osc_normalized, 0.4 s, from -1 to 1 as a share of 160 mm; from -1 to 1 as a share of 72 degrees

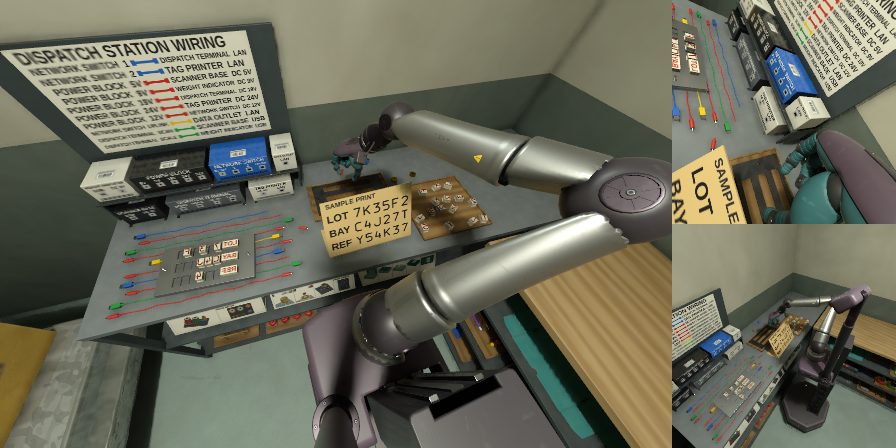R 481 -63 297, 4 -4 -100, 79 61 1, 25, tips 15 19 124, 15 74 125, 6 43 74, -10 40 66, -21 39 59. Base. Camera 9 130 772, 54 -18 -82, -32 -95 0

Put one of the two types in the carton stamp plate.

[-0.083, -0.766, 0.013, -0.011, -0.006, -0.143, 0.48, 0.000, 0.000, 0.000, 0.000, 0.000, 0.000, 0.000, 0.000, 0.000, 0.000, 0.000, 0.000, 0.000, 0.000, 0.000, 0.000, 0.000, 0.000]
